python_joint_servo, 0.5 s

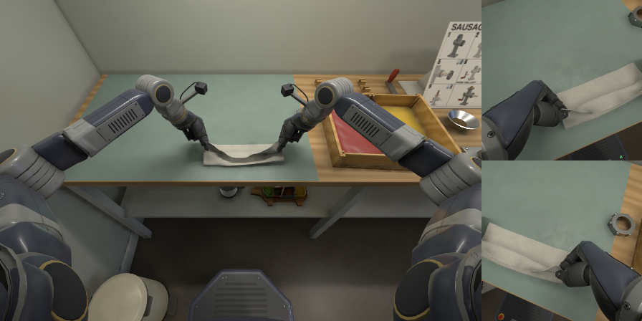R joints 41 71 -82 77 80 -75 46, 527 -128 907, -46 40 -79, 86 0 -50, 0, tips 15 43 124, 17 51 125, 6 45 63, -10 43 56, -22 42 51. L joints 38 72 -83 76 81 -74 48, 531 112 910, -46 -39 -79, -86 0 50, 0, tips 14 -42 124, 17 -51 125, 6 -45 63, -10 -43 56, -22 -42 51. Torso joints 583. Base. Head 0 55. Camera 107 0 1433, 57 0 -82, 0 -100 0
right.servo_j([0.709, 1.233, -1.427, 1.343, 1.393, -1.314, 0.805])
right.gripper.move(0.000)
right.move_thumb(0.015, 0.043, 0.124)
right.move_index(0.017, 0.051, 0.125)
right.move_middle(0.006, 0.045, 0.063)
right.move_ring(-0.010, 0.043, 0.056)
right.move_little(-0.022, 0.042, 0.051)
left.servo_j([0.662, 1.265, -1.451, 1.325, 1.414, -1.292, 0.842])
left.gripper.move(0.000)
left.move_thumb(0.014, -0.042, 0.124)
left.move_index(0.017, -0.051, 0.125)
left.move_middle(0.006, -0.045, 0.063)
left.move_ring(-0.010, -0.043, 0.056)
left.move_little(-0.022, -0.042, 0.051)
torso.move(0.583)
base.move(0.000, 0.000, 0.000)
head.move(0.000, 0.958)

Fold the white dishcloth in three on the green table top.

right.servo_j([0.520, 1.277, -1.407, 1.000, 1.532, -1.459, 0.687])
right.move_thumb(0.019, 0.074, 0.107)
right.move_index(0.023, 0.019, 0.107)
right.move_ring(-0.010, 0.043, 0.055)
right.move_little(-0.021, 0.042, 0.051)
left.servo_j([0.470, 1.293, -1.412, 0.968, 1.546, -1.450, 0.704])
left.move_thumb(0.019, -0.075, 0.107)
left.move_index(0.024, -0.020, 0.108)
left.move_ring(-0.011, -0.044, 0.055)
left.move_little(-0.021, -0.041, 0.052)
